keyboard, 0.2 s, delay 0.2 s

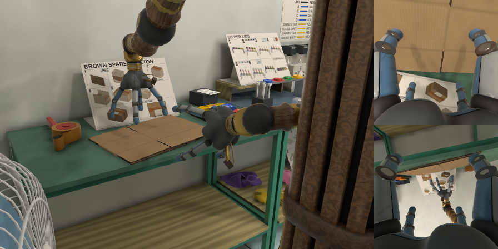R 45 381 1001, -50 42 76, -67 -74 -3, 195, tips 0 -110 179, 110 0 179, 0 109 179, -110 0 179. L -196 413 1301, 5 100 -6, 6 -7 -100, 195, tips 0 110 179, 110 0 179, 0 -110 179, -110 0 179. Base. Camera 1296, 0 33 94, 100 -1 0

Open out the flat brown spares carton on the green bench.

L> w1
